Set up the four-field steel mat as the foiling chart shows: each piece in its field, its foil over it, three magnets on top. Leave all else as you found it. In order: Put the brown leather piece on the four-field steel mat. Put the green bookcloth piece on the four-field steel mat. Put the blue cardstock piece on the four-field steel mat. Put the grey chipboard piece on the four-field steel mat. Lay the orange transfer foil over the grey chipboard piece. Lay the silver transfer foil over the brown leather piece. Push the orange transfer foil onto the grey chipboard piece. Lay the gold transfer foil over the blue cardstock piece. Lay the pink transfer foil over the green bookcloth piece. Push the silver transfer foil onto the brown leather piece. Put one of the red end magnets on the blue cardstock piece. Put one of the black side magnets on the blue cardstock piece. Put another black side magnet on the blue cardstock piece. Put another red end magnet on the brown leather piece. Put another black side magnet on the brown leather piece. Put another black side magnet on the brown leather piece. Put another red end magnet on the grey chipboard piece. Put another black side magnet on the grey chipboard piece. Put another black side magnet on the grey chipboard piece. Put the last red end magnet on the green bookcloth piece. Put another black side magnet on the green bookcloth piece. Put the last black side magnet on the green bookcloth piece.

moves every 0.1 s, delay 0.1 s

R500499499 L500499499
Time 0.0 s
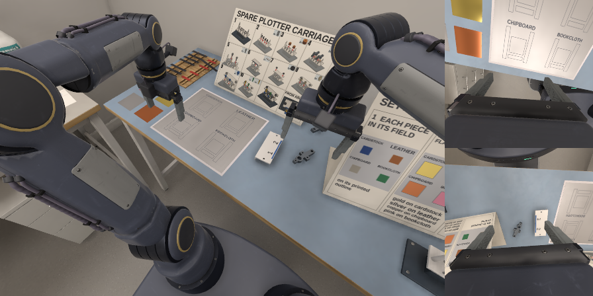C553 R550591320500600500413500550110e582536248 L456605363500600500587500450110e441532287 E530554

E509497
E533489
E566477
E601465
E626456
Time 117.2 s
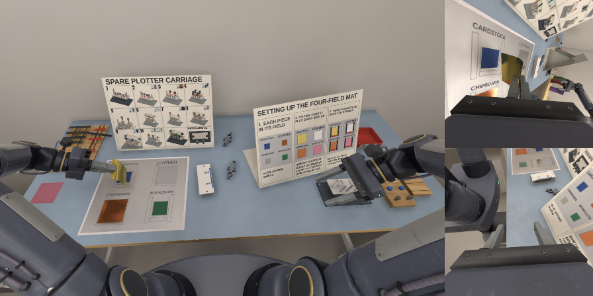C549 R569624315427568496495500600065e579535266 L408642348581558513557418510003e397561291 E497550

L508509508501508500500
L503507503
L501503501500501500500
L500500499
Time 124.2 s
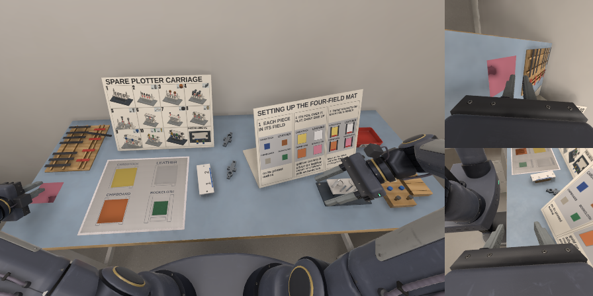C549 R569624315427568496495500600065e579535267 L336657337496557582497418557016e385562272 E497550

L501505499
L501502499
hold
hold
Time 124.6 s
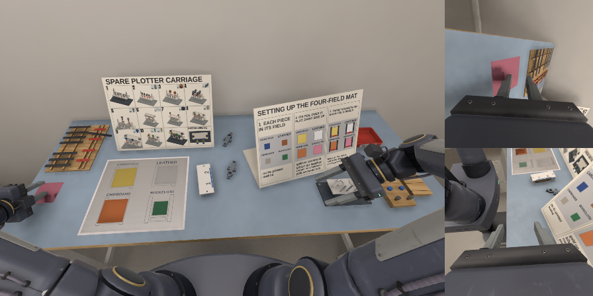C549 R569624315427568496495500600065e579535267 L336658337496557582497418557039e384563272 E497550

hold
hold
L501501492
L501500481
L502500471
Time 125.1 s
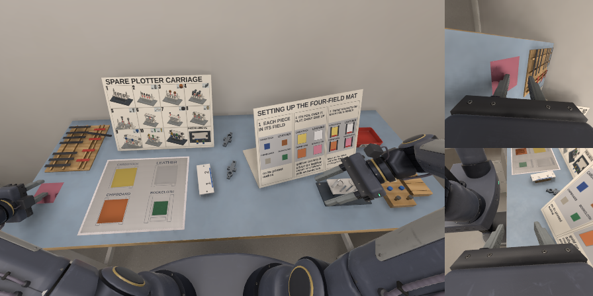C549 R569624315427568496495500600065e579535267 L337659336496557582497418557039e384563271 E497550

L502500467
L502500465
L502500465
L502500465
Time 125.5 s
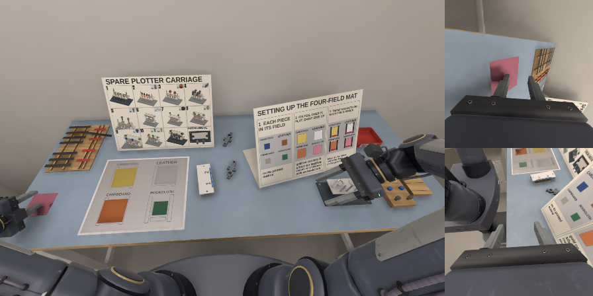C549 R569624315427568496495500600065e579535267 L337658323496557582497418557039e384561266 E497550

L502500465
L502500466
L503500465
L503500465
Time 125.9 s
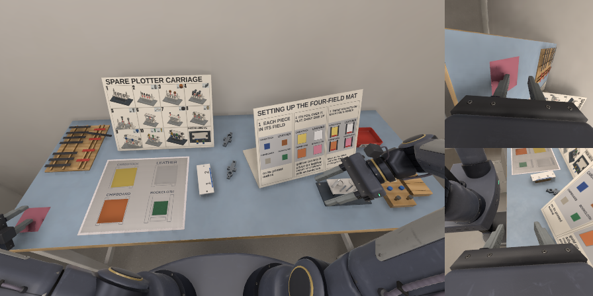C549 R569624315427568496495500600065e579535267 L338658309495557582497418557039e384560261 E497550

L502500465
L502500468
L502500472
L502500480
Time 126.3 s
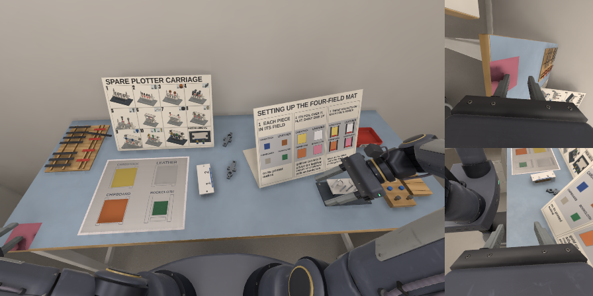C549 R569624315427568496495500600065e579535267 L338658298495557582497418557039e383560258 E497550

L501500488
hold
L500501498
hold
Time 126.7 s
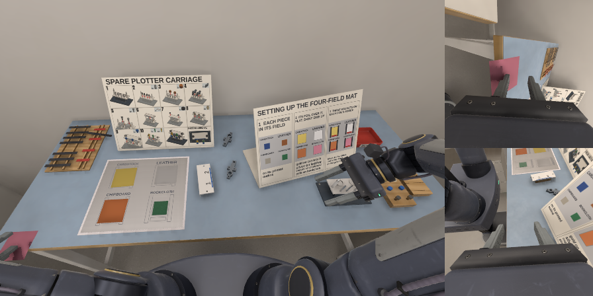C549 R569624315427568496495500600065e579535267 L339659292496557582497418557039e383560257 E497550

hold
L501497493
L501494486
L501495476
L502500472
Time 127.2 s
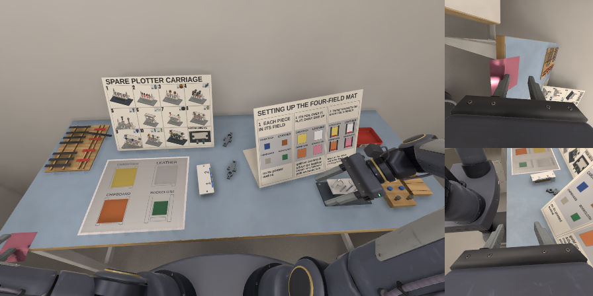C549 R569624315427568496495500600065e579535267 L339658290496557582497418557040e384559256 E497550

L502511475
L502519484500500500500
L501522498
L500519509
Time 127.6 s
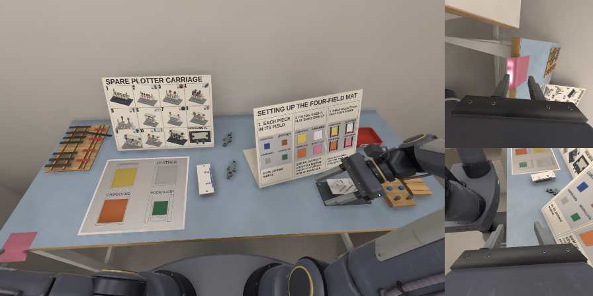C549 R569624316427568496495500600065e579535267 L340661280496557582497418557040e381563253 E497550

L499508516
L500498515
L500488509
L501485503
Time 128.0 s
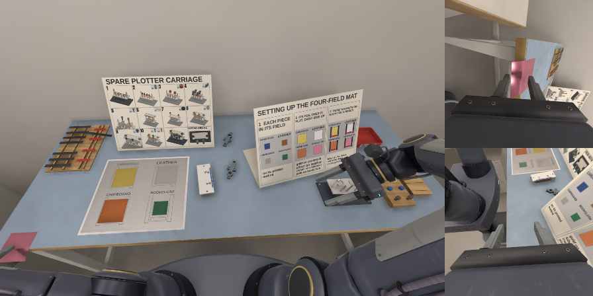C549 R569624315427568496495500600065e579535267 L339666285496557582497418557040e379565254 E497550

L500488500
L500493500
hold
hold
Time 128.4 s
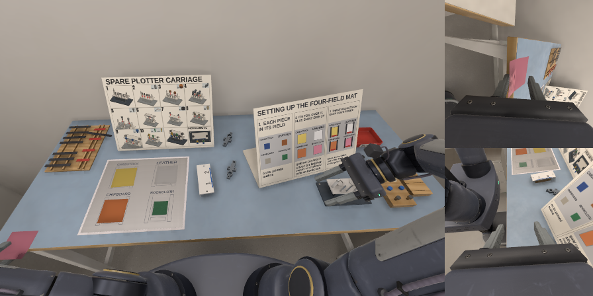C549 R569624315427568496495500600065e579535267 L339661286496558582497418558040e381562255 E497550

hold
L501500499500500500466
hold
hold
hold
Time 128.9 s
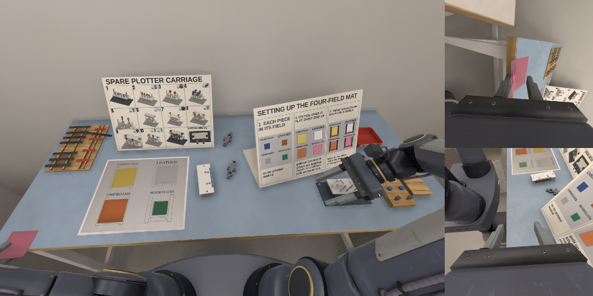C549 R569624315427568496495500600065e579535267 L339661286496558582497418558026e381562255 E497550

hold
hold
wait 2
L500494501
L500486503
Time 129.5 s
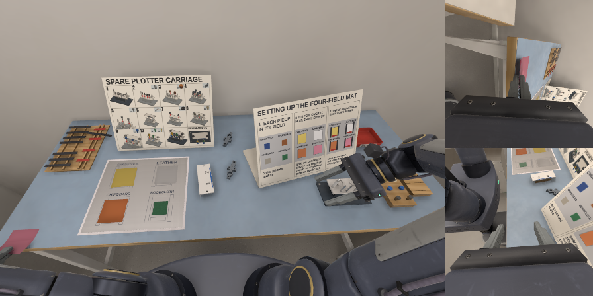C549 R569624316427568496495500600065e579535267 L339661286496558582497418558002e381562255 E497550

L501478507
L501474510
L501472513
L502470515
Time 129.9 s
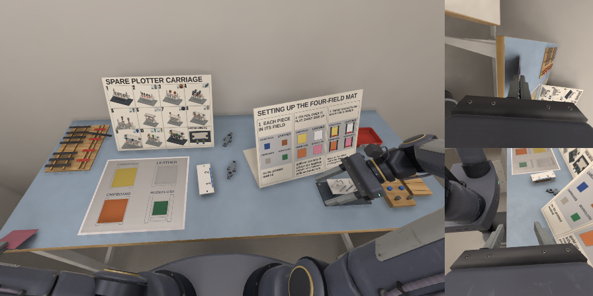C549 R569624316427568496495500600065e579535267 L339652290495558582497418558002e387555256 E497550

L511473517500504500500
L526479517500511500500
L542487517500517500500
L551494515500520500500
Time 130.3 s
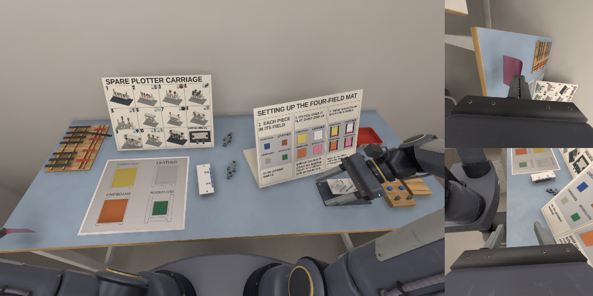C549 R569624315427568496495500600065e579535267 L346643297504558581503419558002e395548256 E497550

L555498514500521500500
L557500513500522499500
L556499512500522499500
L558499512500523500500
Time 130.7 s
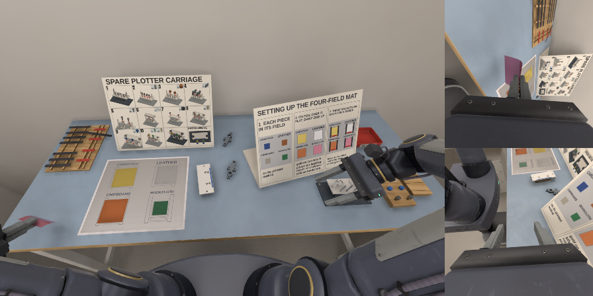C549 R569624315427568496495500600065e579535267 L369642303527558577519419555002e399545257 E497550

L557499512500523500500
L556499511500522499500
L555499511500522499500
L555499511500522500500
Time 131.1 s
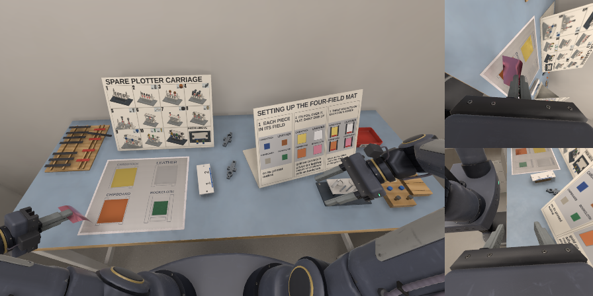C549 R569624315427568496495500600065e579535267 L392642308550558564535418546002e404542258 E497550

L554499511500522500500
L555499510500522500500
L554499510500522500500
L555499510500522499500
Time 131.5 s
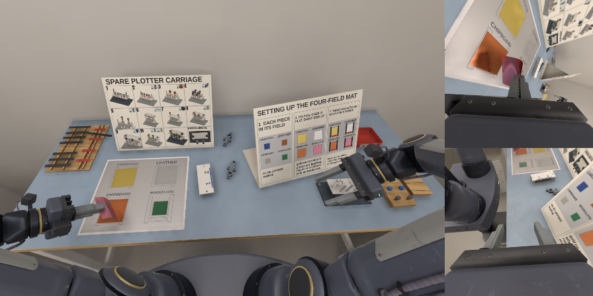C549 R569624315427568496495500600065e579535267 L415642312568558545548419533002e406541260 E497550

L553499510500522499500
L554499509500522500500
L553499509501522500500
L549499509501520500500
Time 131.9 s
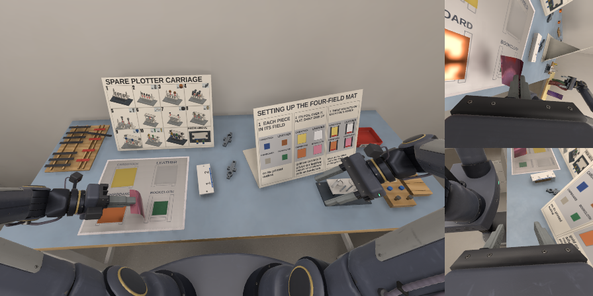C549 R569624315427568496495500600065e579535267 L437642317579558522556418516002e406542266 E497550

L540501507500516499500
L524506504500510500500
L512508501500506500500
L505506500
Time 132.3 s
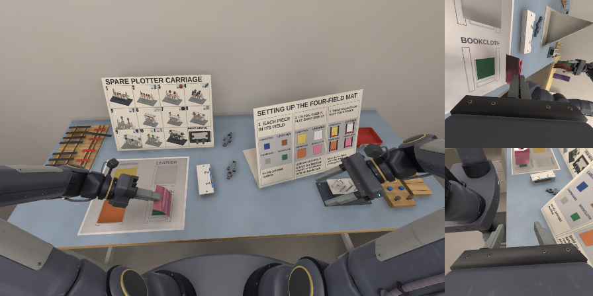C549 R569624315427568496495500600065e579535267 L451643319582558505557418505002e404545273 E497550

hold
hold
hold
hold
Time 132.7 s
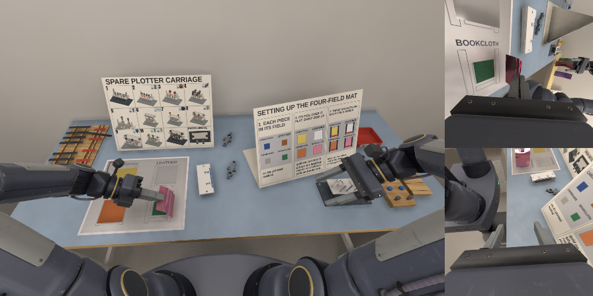C549 R569624315427568496495500600065e579535267 L452645320582558504557418504002e404545274 E497550

hold
hold
L494506498
L487513498
L482517498
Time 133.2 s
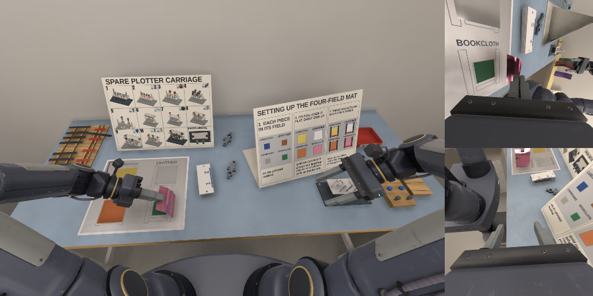C549 R569624315427568496495500600065e579535267 L450646319582558504557418504002e402547275 E497550

L480517498
L480517497
L481517497
L485516498
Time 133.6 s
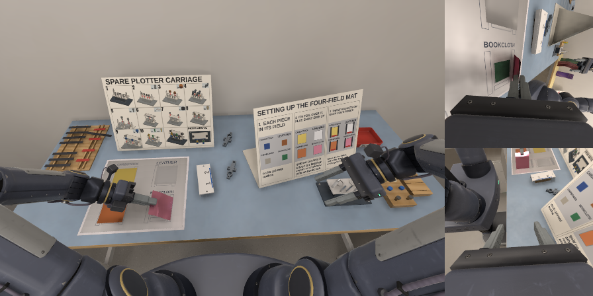C549 R569624315427568496495500600065e579535267 L443653319582557504557418504002e398552279 E497550

L488515499
L491513499
L494510498
L496505499
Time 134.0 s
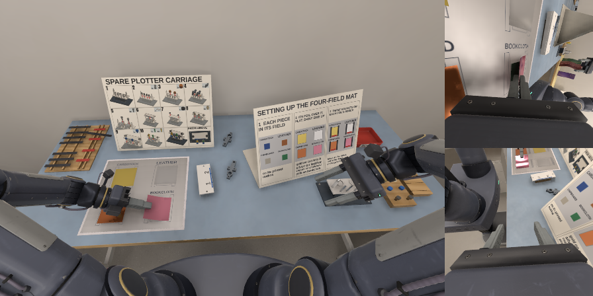C549 R569624315427568496495500600065e579535267 L438659319582557504557418504002e395555281 E497550

hold
L500500499
hold
hold
hold
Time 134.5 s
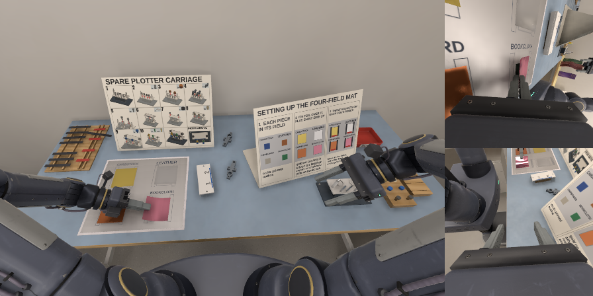C549 R569624315427568496495500600065e579535267 L437661318582558504557418504002e394556282 E497550

L504499501
L507499503
L507499503
hold
L500500499
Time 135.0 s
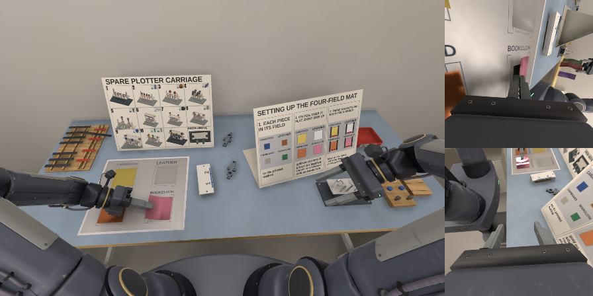C549 R569624315427568496495500600065e579535267 L439660320582557504557418504002e395556282 E497550

hold
hold
hold
L500499499500500500514
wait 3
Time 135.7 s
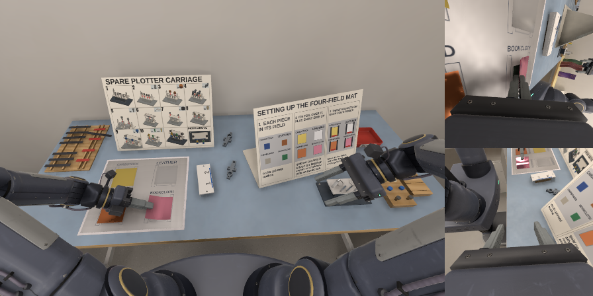C549 R569624315427568496495500600065e579535267 L439660319582557504557418504003e395556282 E497550

hold
hold
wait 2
L500500500500500503500
L500500500500500509500
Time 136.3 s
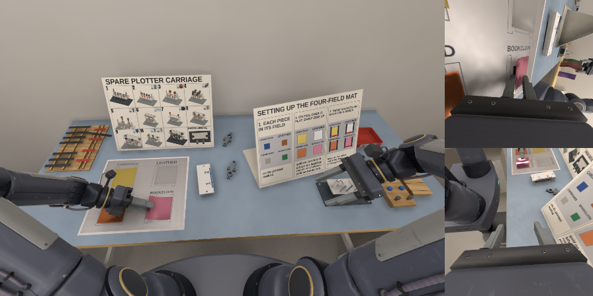C549 R569624315427568496495500600065e579535267 L439661320581559504558419504016e395556282 E497550

L501500499500500516500
L501501499499500520500
L501501499499500522500
L500500500499500522500
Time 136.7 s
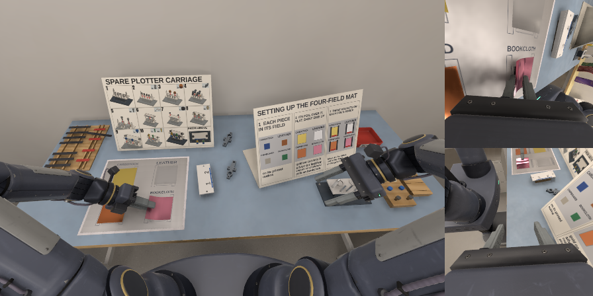C549 R569624315427568496495500600065e579535267 L439661320563577503577437505016e404547279 E497550

L497499499499500519500
L493500499499500515500
L490498498499500511500
L487493498500500508500
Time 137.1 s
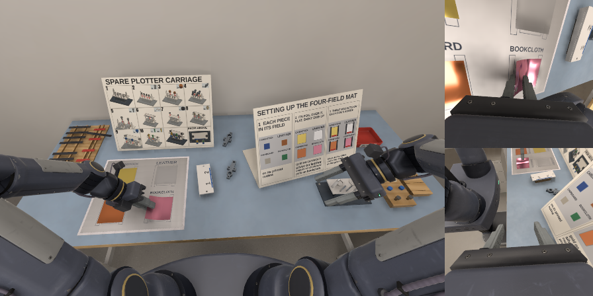C549 R569624315427568496495500600065e579535267 L437661320544590502589456505016e411542276 E497550

L487484500500500503500
L490475503500500497500
L501476515500500493500
L517486532501500491500
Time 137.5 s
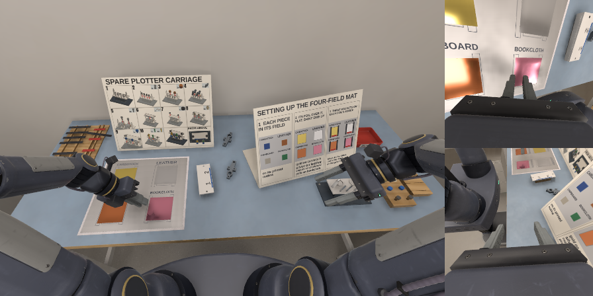C549 R569624315427568496495500600065e579535267 L433654321544590503590456506016e412540272 E497550

L531497546501500490500
L537502552501500489500
L538502552501500490500
L538502551501500490500
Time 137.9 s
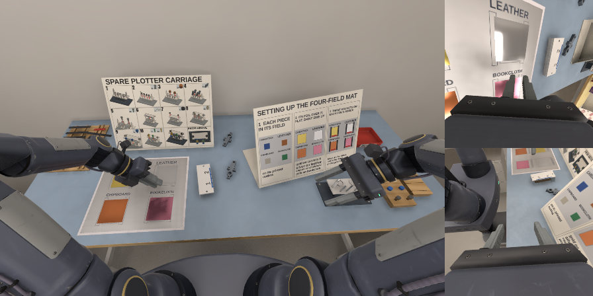C549 R569624315427568496495500600065e579535267 L445653340556583503582444505016e411545282 E497550

L530506540501500492500
L520513527501499495500
L510517514501499497500
L504517504
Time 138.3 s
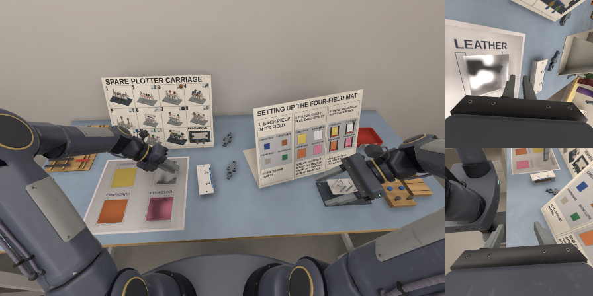C549 R569624315427568496495500600065e579535266 L457657355564577503577436505016e411555299 E497550

L500512500
L500506499
hold
L500500499
